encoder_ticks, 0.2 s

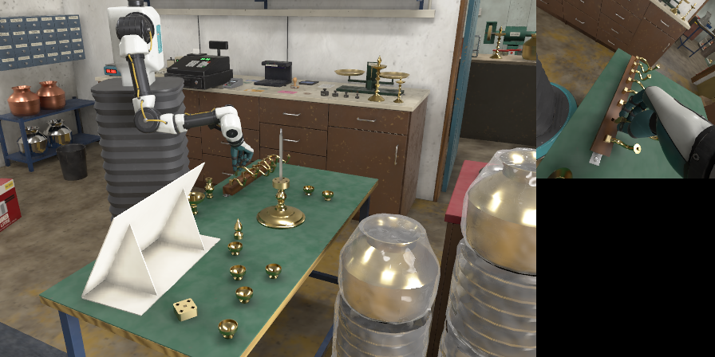R joints 2 15 96 47 -85 -51, 377 -218 100, -17 3 -99, 55 83 -6, 6, tips 14 35 126, 22 58 124, 2 53 125, -9 38 59, -21 38 54. Torso joints 461. Base. Camera 433 -1968 740, 4 93 -37, 100 -4 -1
2074,2217,3144,2578,1083,1470,6,14,35,126,22,58,124,2,53,125,-9,38,59,-21,38,54,461,0,0,2048

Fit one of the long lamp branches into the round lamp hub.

2038,2283,3218,2610,1111,1581,0,15,52,121,21,50,121,4,45,120,-10,38,59,-21,38,55,461,0,0,2048
